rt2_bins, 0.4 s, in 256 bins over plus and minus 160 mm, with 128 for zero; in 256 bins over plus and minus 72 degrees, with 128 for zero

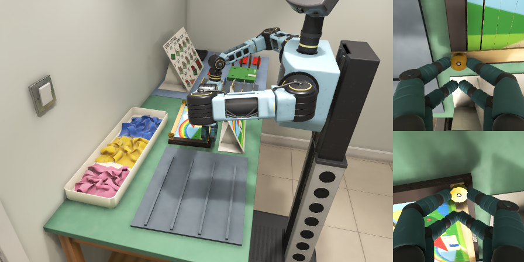R 415 -304 47, 1 14 -99, -100 7 0, 17, tips 17 -16 131, 19 18 131, -19 5 127, -19 -6 127. L 364 -8 49, -9 0 -100, 1 -100 0, 19, tips 18 18 131, 19 -17 131, -19 -8 127, -19 8 128. Base. Camera 181 1044 798, 19 -81 -56, -97 -24 2

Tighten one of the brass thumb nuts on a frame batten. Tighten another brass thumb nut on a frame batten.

0 129 128 129 128 128 122 251 128 128 128 128 128 128 128 128 128 128 128 128 128 128 128 128 128 128 247 128 128 128 128 129 127 128 129 127 128 127 128 128 128 128
